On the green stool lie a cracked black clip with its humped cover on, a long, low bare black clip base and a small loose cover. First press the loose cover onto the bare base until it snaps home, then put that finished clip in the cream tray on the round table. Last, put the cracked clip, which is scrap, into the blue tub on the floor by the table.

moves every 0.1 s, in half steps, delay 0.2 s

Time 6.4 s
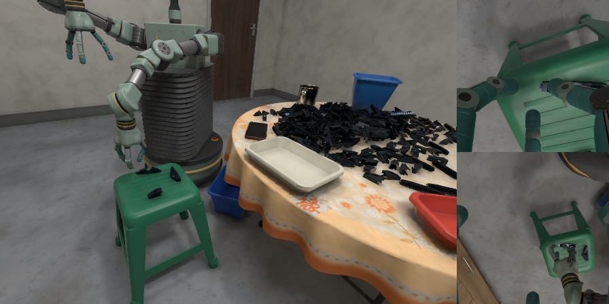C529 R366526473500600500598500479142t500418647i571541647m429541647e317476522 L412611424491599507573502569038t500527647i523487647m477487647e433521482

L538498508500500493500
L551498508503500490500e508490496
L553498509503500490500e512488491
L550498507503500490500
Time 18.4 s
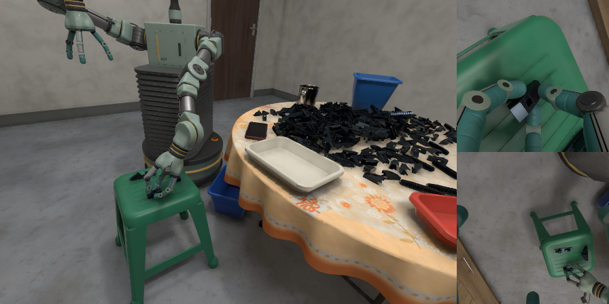C529 R366526473500600500598500479142t500418647i571541647m429541647e317476522 L442620391450581469431441457018t500515647i516492648m484492647e467538472

Lm506502498
L501492506i494501497m507502497
L501478506i493501497
L496462509m507501497e464470498
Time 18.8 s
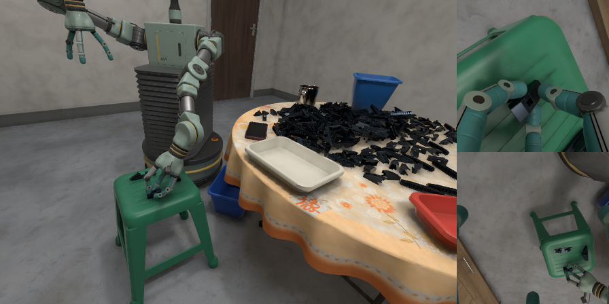C529 R366526473500600500598500479142t500418647i571541647m429541647e317476522 L442620391450581469431441457017t500515647i515493648m484492648e467538472

L484450525499502502500i493501497m508501497e429456505
L470446545498504503500i492501497e408444514
L456456567496506505500
L447474583496508505500i492501496m509501496
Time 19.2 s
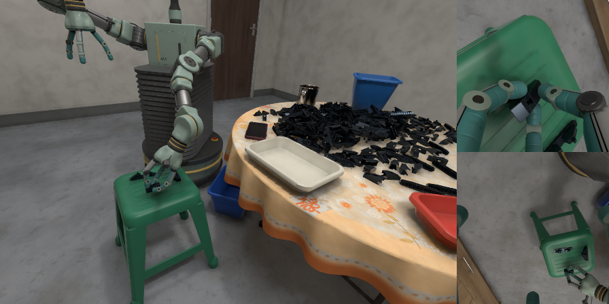C529 R366526473500600500598500479142t500418647i571541647m429541647e317476522 L440614394449580469432441457017t500515647i515493647m485493647e459532472

L441490591498510506500i491501496
L443496587498510506500m510501496
L450498575m510500496e453468523
L457500565498506503500i490500496e475464511
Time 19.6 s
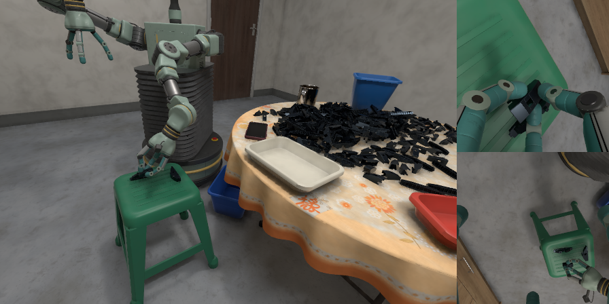C529 R366526473500600500598500479142t500418647i571541647m429541647e317476522 L430609409445578469432437462016t500515647i515493647m485493647e441521477

L465500551e490462503
L474502543500504503500m511501496e497474500
L484498525i489501496m511501496e501486498
Le504492498
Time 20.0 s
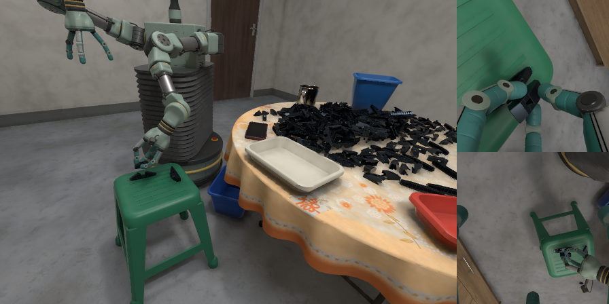C529 R366526473500600500598500479142t500418647i571541647m429541647e317476522 L422610420443576470432435466017t500515647i515492647m485492647e433514481

Lm512501496
Li488501496
Li488501495m512501495
Li487501495m512501495
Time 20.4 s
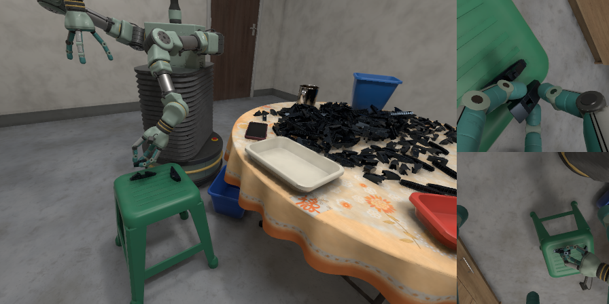C529 R366526473500600500598500479142t500418647i571541647m429541647e317476522 L421610423442576471432435466017t500515647i515492647m485492647e433511481

Lm513501495
Li487502495
L503498500
Li486502494m513502494
hold
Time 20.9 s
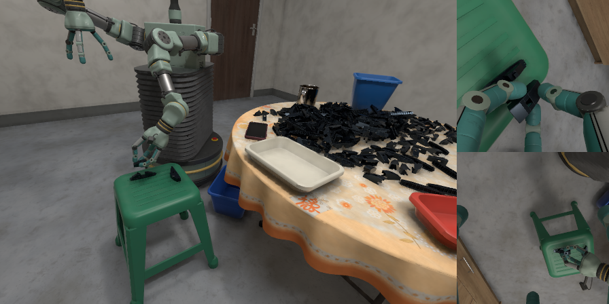C529 R366526473500600500598500479142t500418647i571541647m429541647e317476522 L421610422442576471432435466017t500515647i515492647m486492647e433511481

Li485502494m514502494
hold
hold
L497500490501500496500
L492504477502498491500i484502493
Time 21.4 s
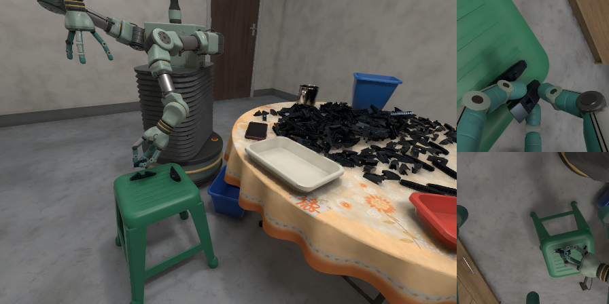C529 R366526473500600500598500479142t500418647i571541647m429541647e317476522 L421610422442576471432435466016t500515647i515492647m486492647e434512481

L490508470501496488500m515502494e503512500
L489512472501496488500e506512499
L493516480500496490500i483503492m515502493
L495520489
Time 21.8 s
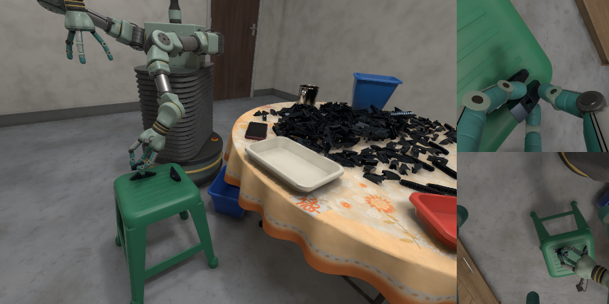C529 R366526473500600500598500479142t500418647i571541647m429541647e317476522 L419611418447579471429439464016t500515647i515492647m486492647e433513481

L500514497m516502493
hold
Li482503493m516502493
Li482503492
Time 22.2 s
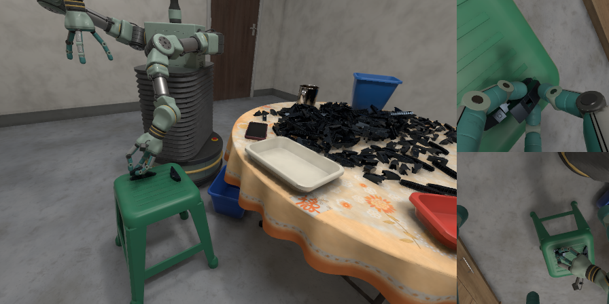C529 R366526473500600500598500479142t500418647i571541647m429541647e316476522 L419615416450581470427442463016t500515647i515492647m486492647e434516480

Lm517502492
hold
Lm517503492
L502498501502500501500i481503491
L503498500503498502500m518503492
L504500498505498504500
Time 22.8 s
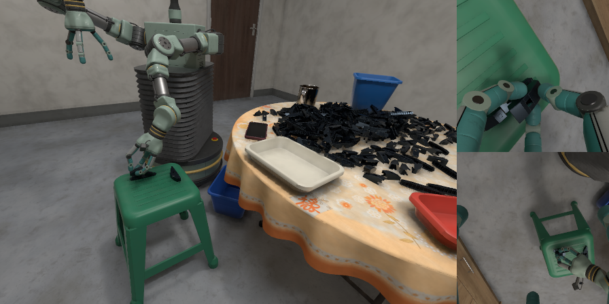C529 R366526473500600500598500479142t500418647i571541647m429541647e316476522 L419615416450581470427442463016t500515647i514492647m486492647e434516481

L503504500503498502500
L502506501
L502508501m519503491
L502506501i480503490
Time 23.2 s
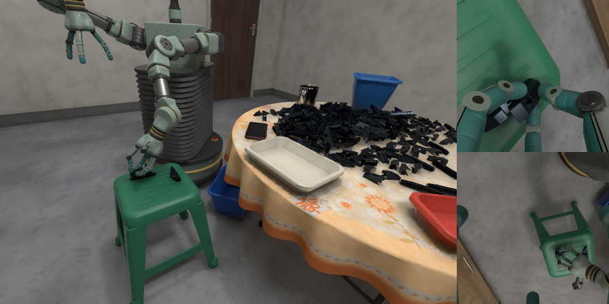C529 R366526473500600500598500479142t500418647i571541647m429541647e316476522 L419616415449581472429442461016t500515647i514492647m486492647e435517480

L502508501
L502506501
L502506501
L502504501i480503490m520503490
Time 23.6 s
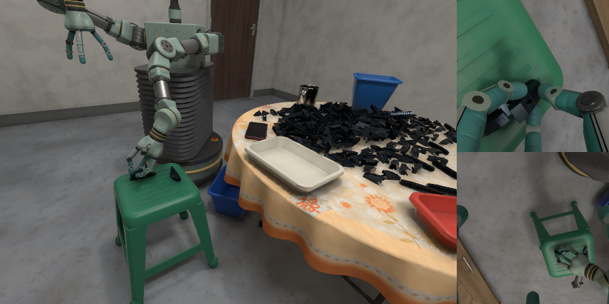C529 R366526473500600500598500479142t500418647i571541647m429541647e316476522 L419618415449581472429442461016t500515647i514492647m485492647e436519480

L502506501
L502506501i480503490
L500506503m521502490
L500506503
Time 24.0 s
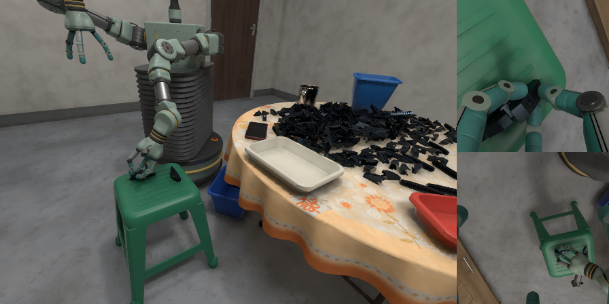C529 R366526473500600500598500479142t500418647i571541647m429541647e316476522 L419619415449581472429442461015t500515647i514493646m485493647e436520480

Li479502491m521501491
L500502503i479501491
L502496504m522500491
L502486504i479500491
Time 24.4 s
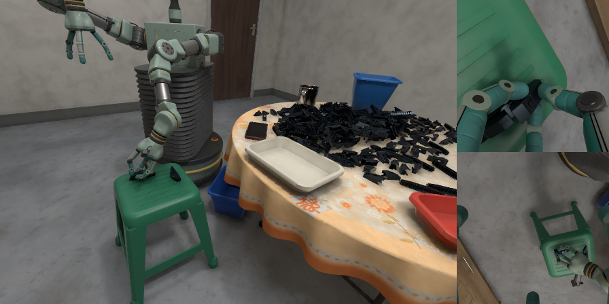C529 R366526473500600500598500479142t500418647i571541647m429541647e316476522 L419619415449581471429442461015t500515647i514494646m485494646e436521480

L500476503m522499490
L499464502m523500490
L500456500
L502460501
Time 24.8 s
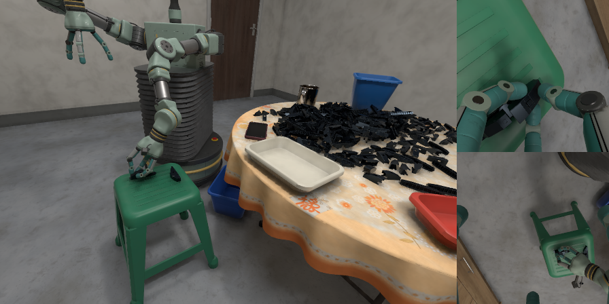C529 R366526473500600500598500479142t500418647i571541647m429541647e317476522 L419617415449581472429442461016t500515647i514492647m486492647e436519480

L502474501i478502489m523502489
hold
hold
Lm523503488
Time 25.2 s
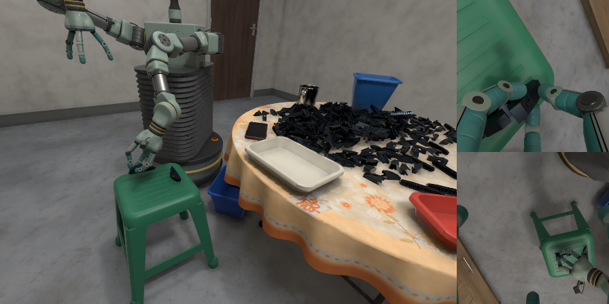C529 R366526473500600500598500479142t500418647i571541647m429541647e317475522 L419611415449581472429442461016t500515647i514492647m486491647e434514481

Li477503489
L511484498500496500500m524503488e508492493
L529462491500492500500i477503488e510474490
L552436483500484500500m524504488e513452492
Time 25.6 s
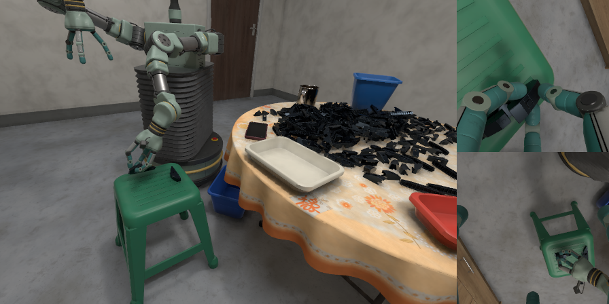C529 R366526473500600500598500479142t500418647i571541647m429541647e317476522 L419611415449581472429442461016t500515647i514492647m486491647e434514481

L567416477500480500500m524504487e516442492
L576406474500478500500i477504488e520436493
L580402472500476500500e526434492
L582402473502476501500i476504488e526438495
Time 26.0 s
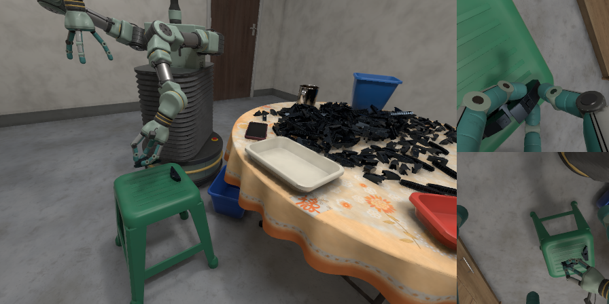C529 R366526473500600500598500479142t500418647i571541647m429541647e317476522 L428599412452581466433442454016t500515647i514492647m486492647e435505480

L583406474502476501500i476504487e529446494
L589410474500474500500m525504487e535448493
L593414471500474500500e538454493
L600422469500474500500m525505486e545462489
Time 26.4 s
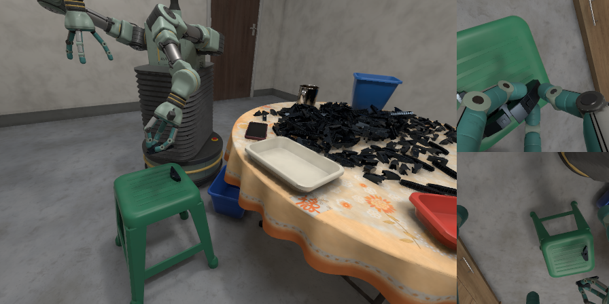C529 R366526473500600500598500479142t500418647i571541647m429541647e317476522 L444582406458581460441442444016t500515647i514492647m486492647e440493479

L604430470500474500500
L609440471500474500500i475504487
L613448471500472500500i475504486
L616458471499472502500
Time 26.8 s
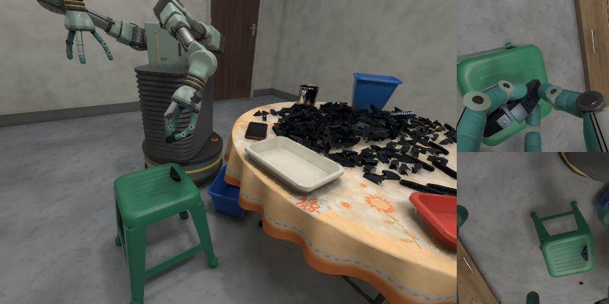C529 R366526473500600500598500479142t500418647i571541647m429541647e317476522 L463568400465581453452442434016t500515647i514492647m486492647e448484477

L620466472499474502500
L622476473500474500500m526504485e559526474
L623484474500474500500
L622492476500474500500
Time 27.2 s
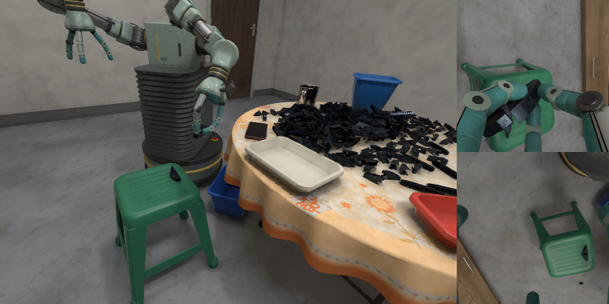C529 R366526473500600500598500479142t500418647i571541647m429541647e317476522 L485560394473581448465441427016t500515647i514492647m486492647e458482474

L625498475500476500500
L625500475500476500500i474504486
L625502475500476500500
L624504477498474499500m526504486
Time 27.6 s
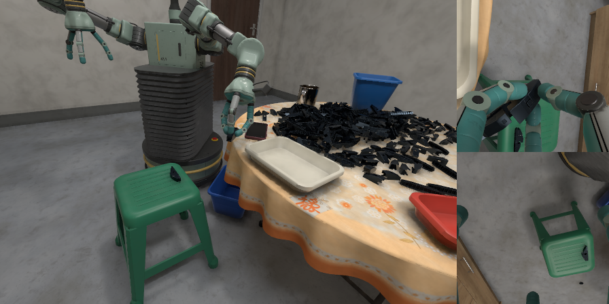C529 R366526473500600500598500479142t500418647i571541647m429541647e317476522 L509559388482581445477442422015t500515647i514492647m486493646e471487470

L622506476498474499500
L614520477498476499500m527504485
L600540479498480499500i474504485
L577556487497486500500
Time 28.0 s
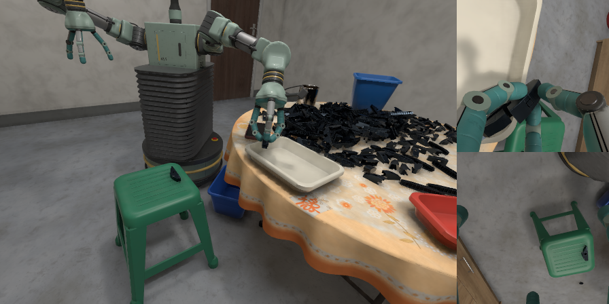C529 R366526473500600500598500479142t500418647i571541647m429541647e317476522 L532561383491582443490442419015t500515647i514492647m486493647e488495467

L552562491i473504485
L531556495
L516546499
L507530500m528504485
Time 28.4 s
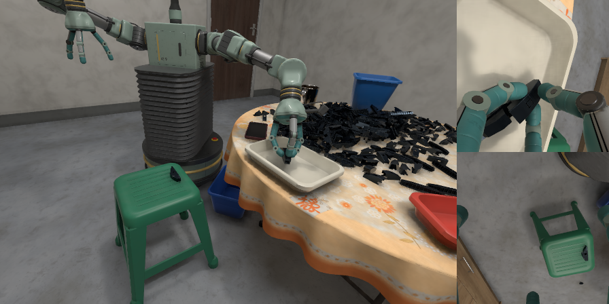C529 R366526473500600500598500479142t500418647i571541647m429541647e317476522 L546572380496581442497442419015t500515647i514492647m486493647e504508468

hold
L498500503500500500500
hold
Li472504485
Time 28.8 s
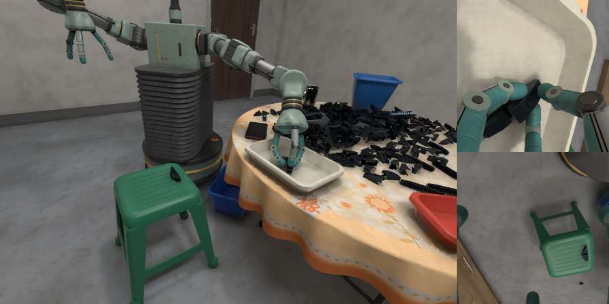C529 R366526473500600500598500479142t500418647i571541647m429541647e317476522 L548578379496581442497442419015t500515647i514492647m486492647e510515470

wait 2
Lm529504485
L495494506
hold
L495494506m529504484
Li471504485
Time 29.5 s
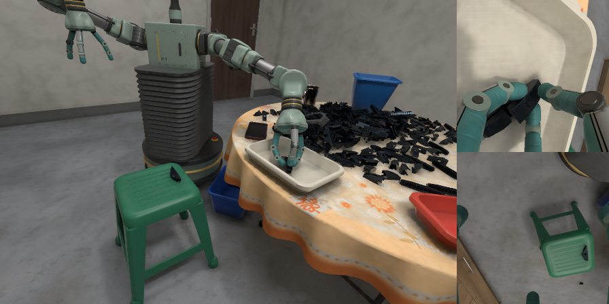C529 R366526473500600500598500479142t500418647i571541647m429541647e317476522 L547577379496581442497442419015t500515647i514492647m486492647e509515470

hold
hold
L498496503t500505500i475502485m525502485
Lt500513500i483497488m518497488
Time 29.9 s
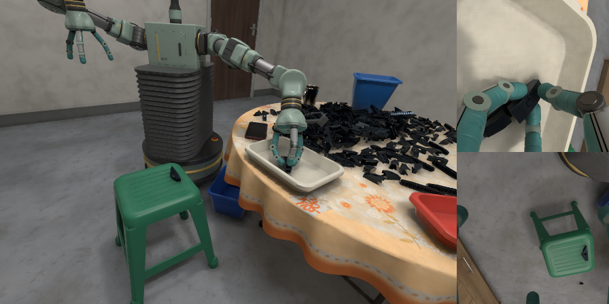C529 R366526473500600500598500479142t500418647i571541647m429541647e317476522 L547577380496581442497442419016t500515647i514492647m486492647e508514469

Lt500521500i492491490m508491490
Lt500518500i497489492m504489492
L498492503i499491494m500491494
L499488504i501492497m499491497
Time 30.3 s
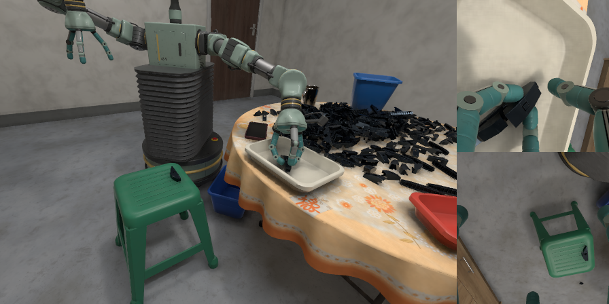C529 R366526473500600500598500479142t500418647i571541647m429541647e317476522 L547577379496581442497442419032t500531647i515486643m486486643e508515469

L497472510i503494500m496493500
L497456518i506495502m494495502
L491430528i508497504m491498504e462430492
L483414537501502498500i511502506m489502506
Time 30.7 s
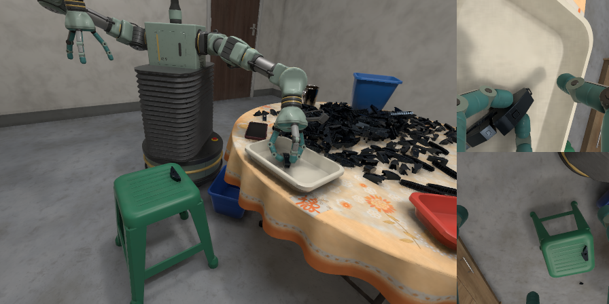C529 R366526473500600500598500479142t500418647i571541647m429541647e317476522 L547575380496581442497442419049t500538647i517476640m483475640e508513469

L454414546505510496500i510504505m490504505
L428430551512518494500i508506503m492506503
L404458549516524492500
L394482546517526490500
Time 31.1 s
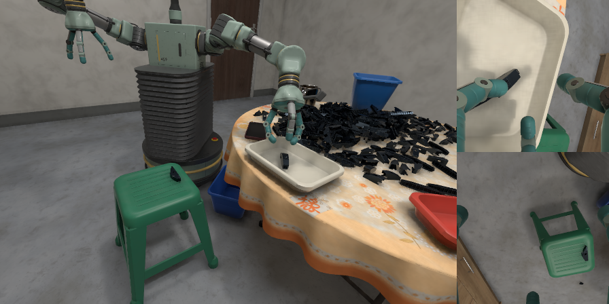C529 R366526473500600500598500479142t500418647i571541647m429541647e317476522 L542561387495582443493443418059t500538647i530477646m470477646e498497468

L387498546518528489500i501501500
L385502545518528489500
L384504544519528491500
L385506542519528491500
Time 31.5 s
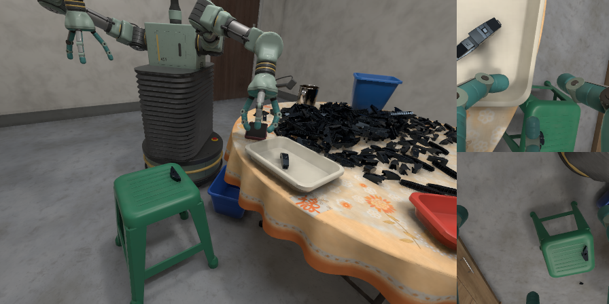C529 R366526473500600500598500479142t500418647i571541647m429541647e317476522 L522558396492588453475453415060t500538647i532481646m468481646e479487469

L388516542519528491500e420494518
L390524541518530489500
L393534541518530489500
L396544540520530490500
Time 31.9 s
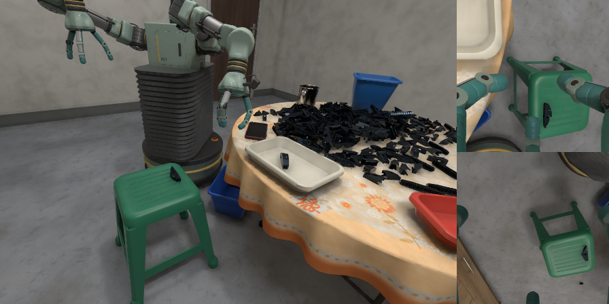C529 R366526473500600500598500479142t500418647i571541647m429541647e317476522 L501560404490593465457464417060t500538647i532481646m467481646e462484472

L400556538519530491500
L404564536519530491500
L411572534517528490500
L415578532517528490500
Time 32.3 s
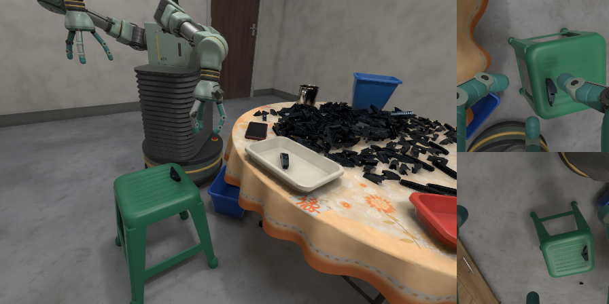C529 R366526473500600500598500479142t500418647i571541647m429541647e317476522 L481570412491597478440477424060t500538647i532481646m467481646e447487477

L423584530517528490500
L430584528516526492500
L439580522513522492500e484554501
L449572519512520494500e496540499
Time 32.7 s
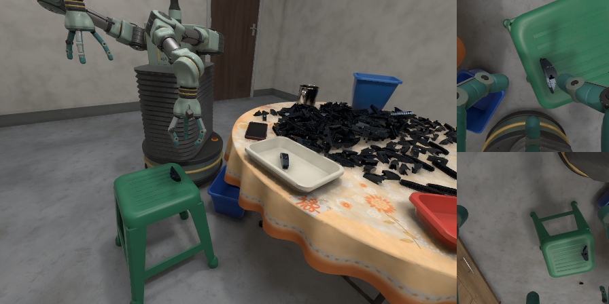C529 R366526473500600500598500479142t500418647i571541647m429541647e317476522 L466585418495599491425490434060t500538647i532481646m467481646e437497480

L459560515509518494500e504532495
L468548514508514496500e502532497
L481528509
hold
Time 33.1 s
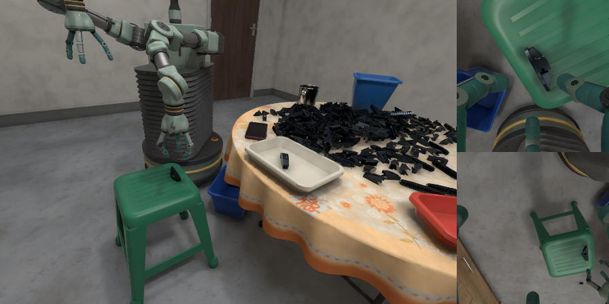C529 R366526473500600500598500479142t500418647i571541647m429541647e317476522 L456599422499600499417499444060t500538647i532481646m467481646e435505480

hold
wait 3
L503498500
hold
L504498501
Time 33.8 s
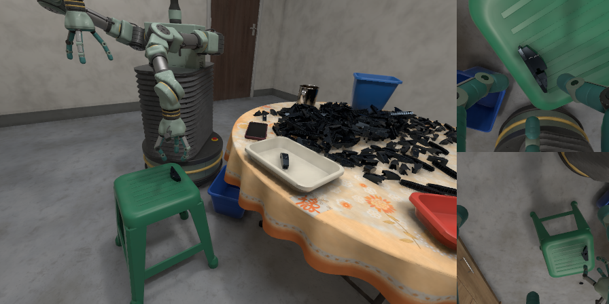C529 R366526473500600500598500479142t500418647i571541647m429541647e317476522 L454601422500600500416500446060t500538647i532481646m467481646e435507480

hold
hold
hold
R502500501 L502502501
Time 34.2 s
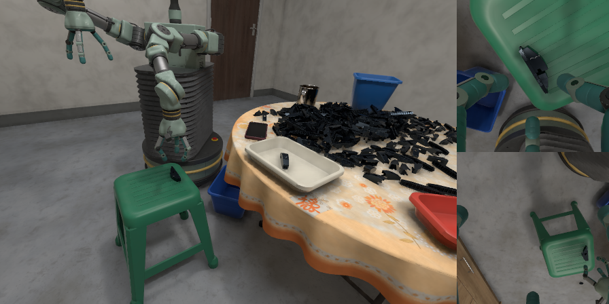C529 R366526473500600500598500479142t500418647i571541647m429541647e317476522 L455601422500600500416500446060t500538647i532481646m467481646e435507480

R502512501e502518497 L502514501e504522498
R502526501e502532497 L502526501e504536498
R502534501e502540497 L500534503e504542498
R502524501e501530498 L500524500e504532498
hold
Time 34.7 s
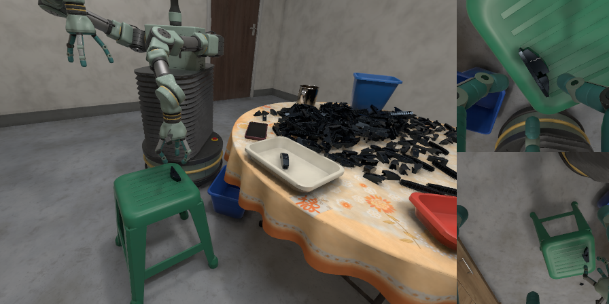C529 R366530473500600500598500479142t500418647i571541647m429541647e316478522 L455605422500600500416500446060t500538647i532481646m467481646e435510480

hold
hold
hold
hold
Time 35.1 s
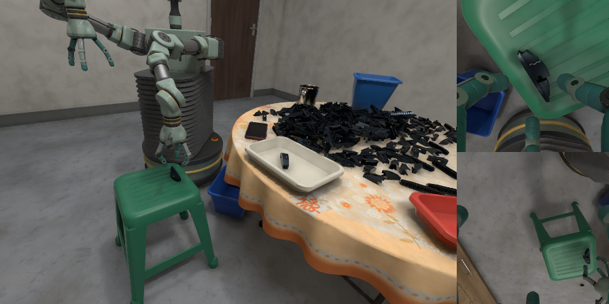C529 R366532473500600500598500479142t500418647i571541647m429541647e317482522 L455607422500600500416500446060t500538647i532481646m467481646e435513480

hold
L499520502
L497542500
L497558500
L498556499
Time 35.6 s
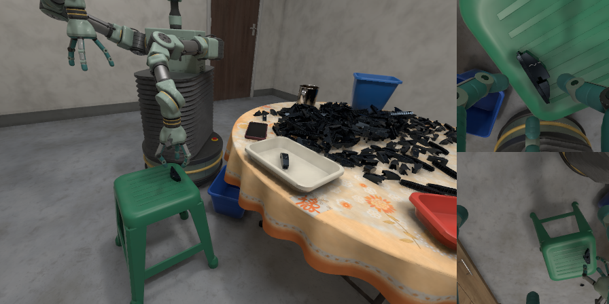C529 R366532473500600500598500479142t500418647i571541647m429541647e317482522 L455610422500600500416500446060t500538647i532481646m467481646e435514480

L499548502498500499500
L500536503
L502518501
hold
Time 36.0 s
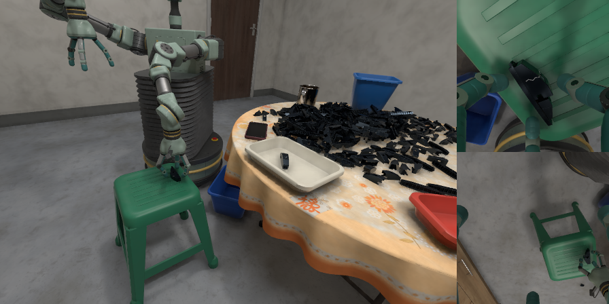C529 R366532473500600500598500479142t500418647i571541647m429541647e317482522 L454620422500600500416500446060t500538647i532481646m467481646e437522479

L502498501
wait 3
Lt500495499i497502500m503502500
Lt500487499i490506500m510506500
Lt500487500
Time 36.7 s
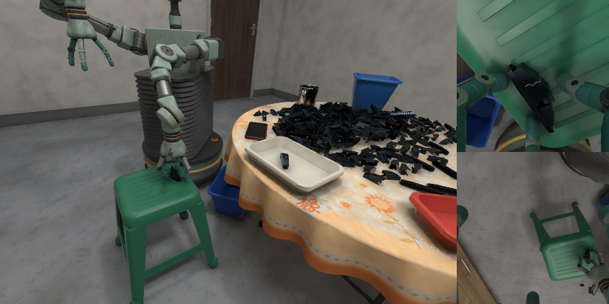C529 R366532473500600500598500479142t500418647i571541647m429541647e317482522 L454622422500600500416500446060t500538647i532481646m468481646e437524479

Lt500488500i490506500m510506500
Lt500498499i497502499m503502499
Lt500492496i490507495m509507495
Lt500486493i484512491m515511492
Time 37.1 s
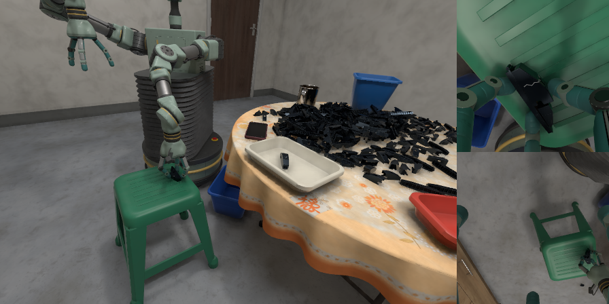C529 R366532473500600500598500479142t500418647i571541647m429541647e317482522 L454622422500600500416500446040t500527647i524485647m476485647e437524479

Lt500484493i484512491m515511492
Lt500482492i489511494m512511494
Lt500483493i491510495m510510494
Lm507510496
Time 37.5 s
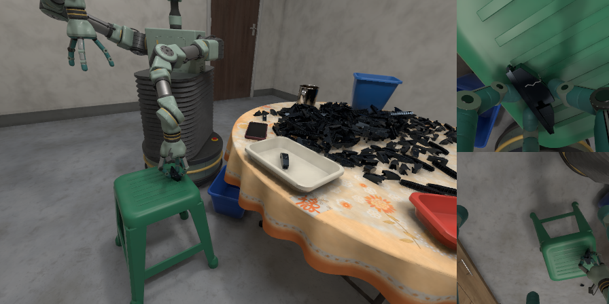C529 R366532473500600500598500479142t500418647i571541647m429541647e317482522 L454622422500600500416500446026t500527646i513488642m486488643e437524479

hold
Li496510497m503510497
Li498511497
Lm502511496
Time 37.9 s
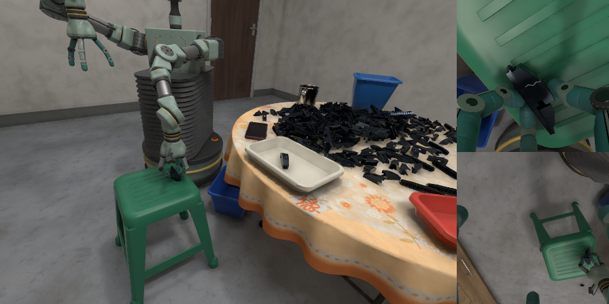C529 R366532473500600500598500479142t500418647i571541647m429541647e317482522 L454622422500600500416500446022t500526646i508488641m491488642e437524479

hold
hold
Li498512496
hold
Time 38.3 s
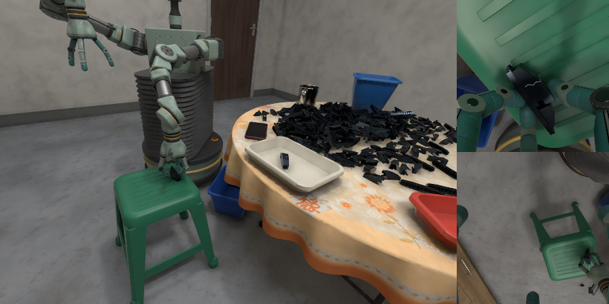C529 R366532473500600500598500479142t500418647i571541647m429541647e317482522 L454622422500600500416500446022t500527646i508488642m491488642e437524479

Lm501512497
hold
Li499512496
Li499513497
Lm501512497
Lt500482493
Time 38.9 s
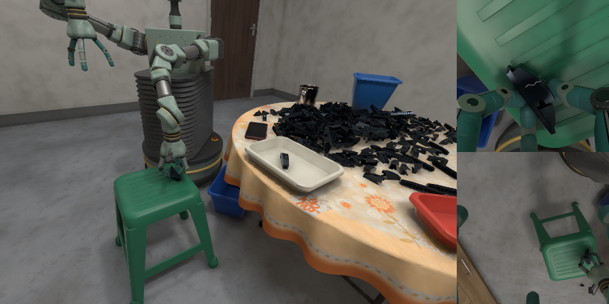C529 R366532473500600500598500479142t500418647i571541647m429541647e317482522 L454622422500600500416500446022t500527646i508488641m491488642e437524479

hold
Li500513497
Lm500512497
hold
hold
